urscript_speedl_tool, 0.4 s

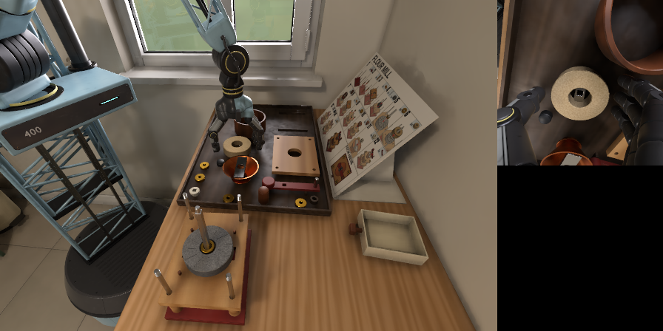R -54 477 660, 0 100 0, 97 0 24, 117, tips 0 -71 176, 30 70 178, 0 69 178, -30 69 178. Camera 1364, -2 66 75, 100 3 0

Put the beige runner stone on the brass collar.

speedl(in_tool([-0.004, 0.000, 0.003, 0.00, 0.00, 0.00]), a=5)
rq_move(84)
set_thumb([0.000, 0.005, 0.000])
set_index([0.000, -0.020, 0.001])
set_middle([0.000, -0.019, 0.000])
set_ring([0.000, -0.020, 0.001])
